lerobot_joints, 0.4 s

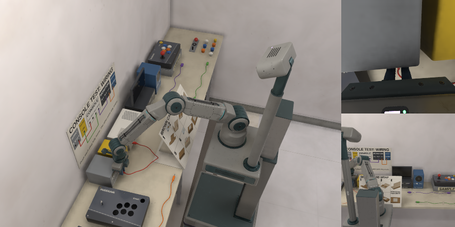R joints -26 60 20 68 -21 56 45, 577 383 53, -1 -1 -100, 5 -100 0, 12. Torso joints 595. Base. Camera 29 1195 1505, 22 -66 -72, -94 -33 1
{"j1.pos": -25.7, "j2.pos": 60.2, "j3.pos": 20.3, "j4.pos": 67.9, "j5.pos": -21.1, "j6.pos": 56.1, "j7.pos": 45.3, "grip.pos": 11, "t1.pos": 595.3, "forward.pos": 0.0, "left.pos": 0.0, "turn_left.pos": 0.0}

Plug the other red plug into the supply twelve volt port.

{"j1.pos": -25.7, "j2.pos": 60.8, "j3.pos": 20.1, "j4.pos": 66.6, "j5.pos": -21.2, "j6.pos": 56.3, "j7.pos": 44.9, "grip.pos": 6, "t1.pos": 595.2, "forward.pos": 0.0, "left.pos": 0.0, "turn_left.pos": 0.0}
